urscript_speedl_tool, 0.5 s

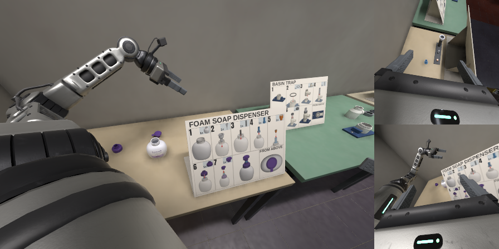R 246 149 72, -64 7 76, 72 40 57, 110. L -27 198 492, 77 61 17, 21 1 -98, 110. Base. Head 43 40. Camera 527, 0 64 77, 100 0 0

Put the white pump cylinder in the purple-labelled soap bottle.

speedl(in_tool([0.000, 0.000, 0.000, 0.00, 0.00, 0.00]), a=5) # right
rq_move(0) # right
speedl(in_tool([-0.195, 0.022, 0.148, 0.03, 0.17, -0.03]), a=5) # left
rq_move(26) # left
set_base([0.000, 0.000, 0.000])
set_head([0.00, 0.00])
